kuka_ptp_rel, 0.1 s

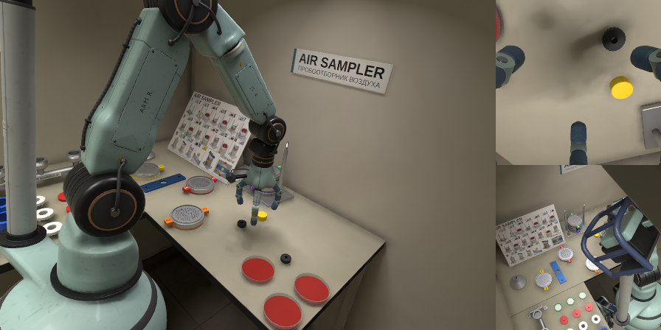R joints 18 10 124 6 36 -49, 346 -117 97, 1 0 -100, 90 45 1, 101, tips 0 -59 147, 50 29 147, -50 29 147. Torso joints 202. Base. Camera -297 -462 586, 77 47 -43, 56 -82 10

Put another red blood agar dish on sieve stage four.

PTP_REL {A1 3.05, A2 -0.31, A3 2.62, A4 1.78, A5 -2.18, A6 -2.87}
GRIP(102.0)
